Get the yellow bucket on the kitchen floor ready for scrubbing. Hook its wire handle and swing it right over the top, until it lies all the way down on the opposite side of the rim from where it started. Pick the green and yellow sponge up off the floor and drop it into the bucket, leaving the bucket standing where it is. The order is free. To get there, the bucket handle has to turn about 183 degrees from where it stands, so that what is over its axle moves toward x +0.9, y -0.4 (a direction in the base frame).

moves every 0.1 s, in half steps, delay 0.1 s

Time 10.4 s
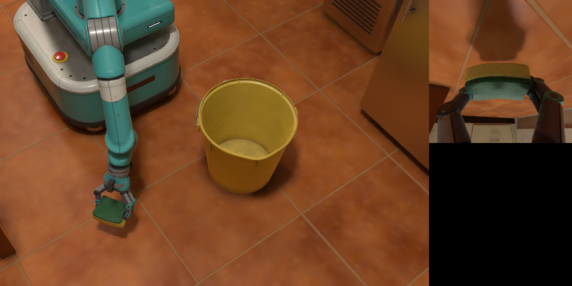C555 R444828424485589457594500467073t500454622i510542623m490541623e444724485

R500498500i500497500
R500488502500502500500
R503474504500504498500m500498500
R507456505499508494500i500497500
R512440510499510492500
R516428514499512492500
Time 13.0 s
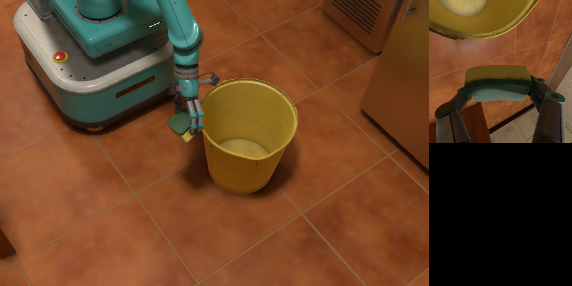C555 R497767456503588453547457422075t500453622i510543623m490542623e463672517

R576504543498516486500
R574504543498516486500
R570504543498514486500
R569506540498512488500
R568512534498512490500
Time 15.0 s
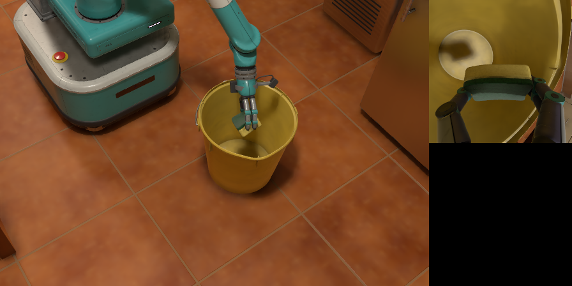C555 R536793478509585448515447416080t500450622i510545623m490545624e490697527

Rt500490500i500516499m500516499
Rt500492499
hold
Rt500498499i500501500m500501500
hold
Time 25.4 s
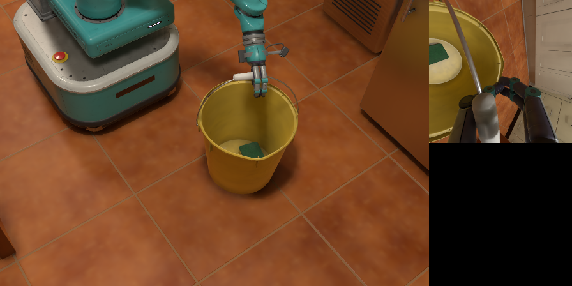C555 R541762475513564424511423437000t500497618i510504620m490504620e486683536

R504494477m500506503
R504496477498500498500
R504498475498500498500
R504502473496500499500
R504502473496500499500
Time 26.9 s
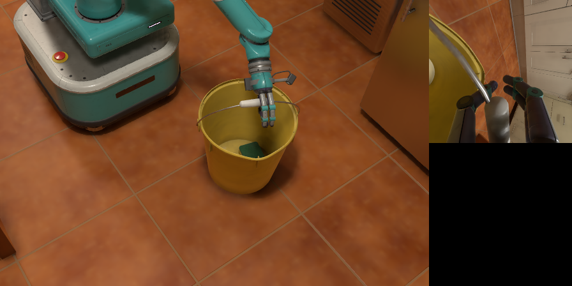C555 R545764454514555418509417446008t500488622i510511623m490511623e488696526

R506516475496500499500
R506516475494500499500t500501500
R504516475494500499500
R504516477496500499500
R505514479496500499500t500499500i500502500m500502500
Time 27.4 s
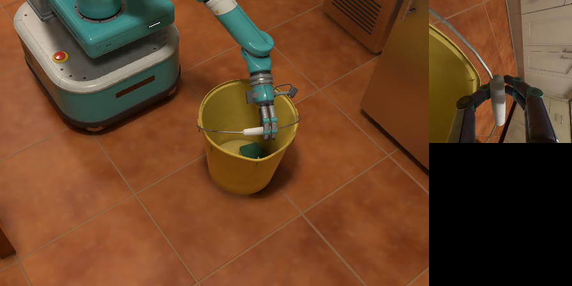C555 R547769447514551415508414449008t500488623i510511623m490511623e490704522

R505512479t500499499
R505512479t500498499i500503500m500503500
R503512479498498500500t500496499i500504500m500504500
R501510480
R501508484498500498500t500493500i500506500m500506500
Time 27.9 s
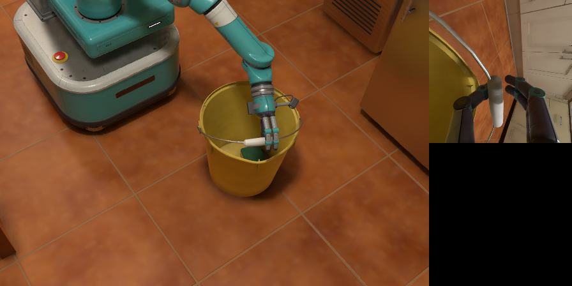C555 R548772441515549414508413451016t500483622i510514623m490514623e490711519

R502510489i500504500m500504500
R503508493t500491500i500507500m500507500
R501508496498500500500t500494500i500504500m500504500
R499506496t500491499i500507500m500507500
R499506496498500500500t500494499
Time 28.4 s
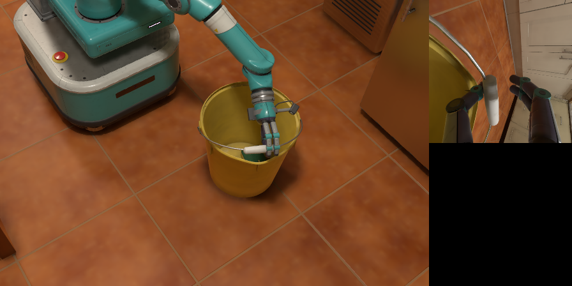C555 R548775438515548414508412453034t500473622i510521623m490521623e490716518

Rt500492499i500508500m500508500
R500502498498500498500
hold
Rt500499500
Rt500501501
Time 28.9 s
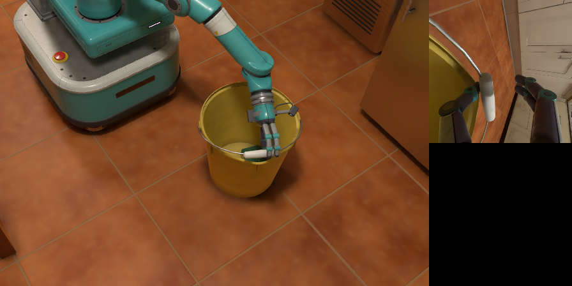C555 R548775438515547413507412454051t500464621i510529623m490529623e490718518

Rt500502501
R500500502t500503501
R499500506t500504501
R498500511t500505500
R496500513
R496500515t500504500
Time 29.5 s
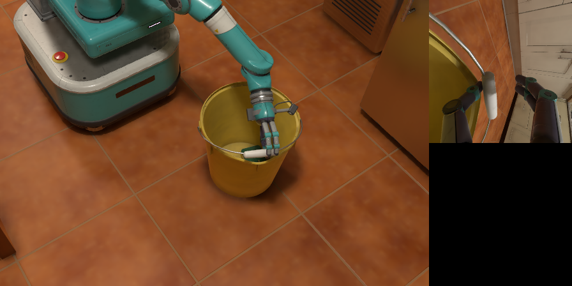C555 R548775439515547413507412454048t500468622i510530623m490530623e490716518

R499498516t500503500
R499498516
R496498515
R494496515t500498500i500502500m500501500
R495492517502500502500t500497500
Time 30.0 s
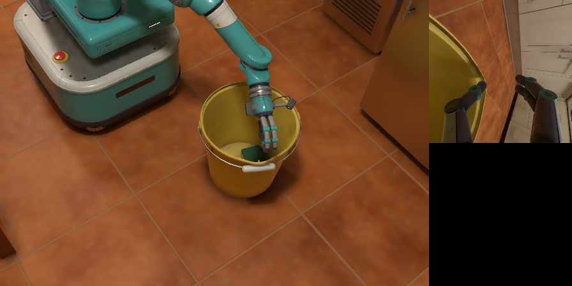C555 R547775444515547413507412454045t500471622i510530623m490530623e491712520

R497486519t500496500i500502500m500502500
R497480521504500501500t500495500i500504500m500504500
R497476521506500501500m500504500
R498484512
hold
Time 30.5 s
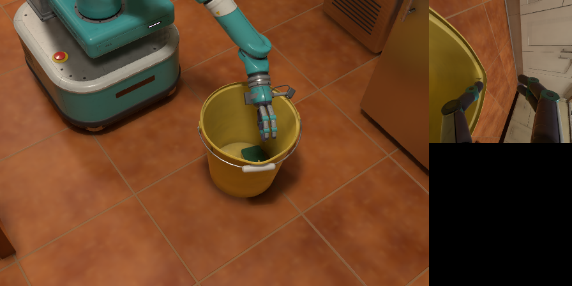C555 R546770449515550415508413451054t500465622i510534623m490533623e490704523

hold
R497488507502500500500t500497500i500503500m500503500
R496474515504500501500t500496500i500504500m500504500
R497462519508500501500t500492500i500508500m500508500
R498456523511500502500t500496500i500504500m500504500
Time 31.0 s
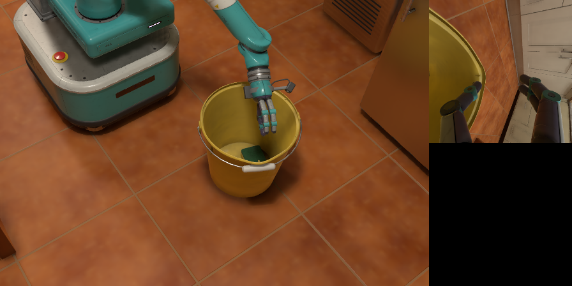C555 R545767451515552416509414449061t500462622i510537623m490537623e489700524

R497446529512500502500t500490500i500510500m500510500
R493438533517500503500t500497500i500504500m500504500
R492434536519502503500t500490500i500511500m500511500
R492432536519502503500t500497500i500503500m500503500
R492428540521500505500t500490500i500510500m500510500
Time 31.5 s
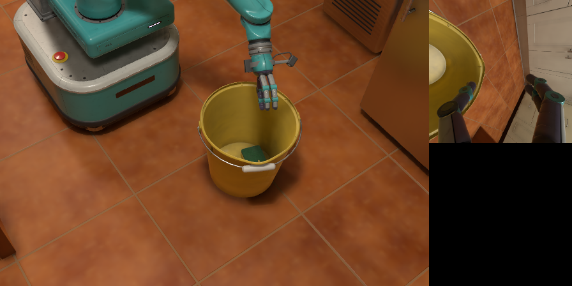C555 R544751460514563424510422438082t500451623i510548624m490548624e484686528

R491428546523500504500t500494500i500502499m500502499
R493432542521500505500t500490499i500509499m500510499
R493440533519500503500t500491499i500510499m500510499
R496456525512500502500
R499472516509502503500t500496500i500505500
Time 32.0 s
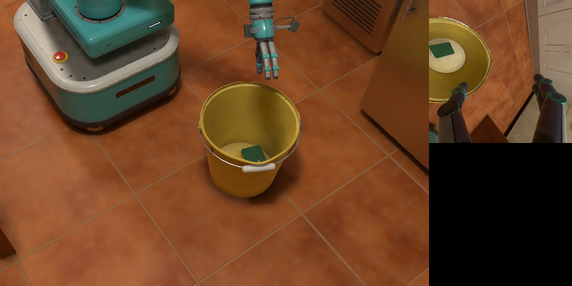C555 R542733471512576436513435425106t500439622i510560623m490560623e477674533

R499486508
R500496502
hold
hold
hold
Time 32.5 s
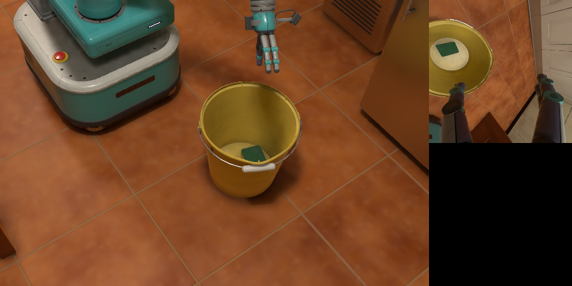C555 R542731472511578438513437423106t500436622i510563623m490563623e477673534

hold
hold
hold
hold
hold
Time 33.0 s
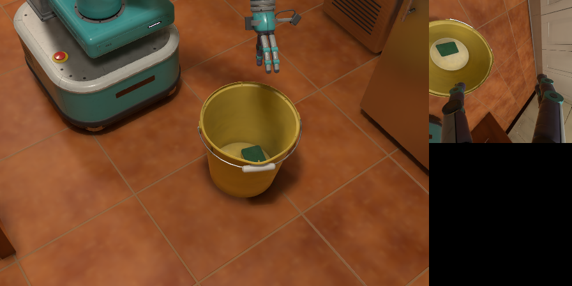C555 R542731472510578438513437423106t500436622i510563623m490563623e477673534

done
